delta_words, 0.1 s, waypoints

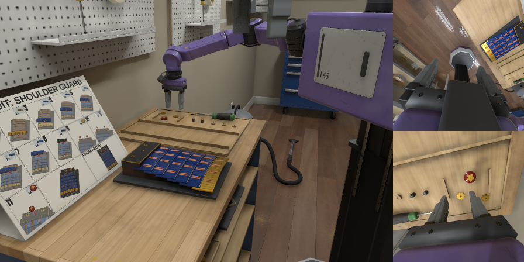R -93 397 1328, 0 100 0, -93 0 36, 51. L 96 28 522, 0 100 0, -36 0 93, 94. Base. Camera 462, 0 36 93, 100 -1 0

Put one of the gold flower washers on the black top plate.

R down 8 away 10 tipaway 0 L left 1 B500500500
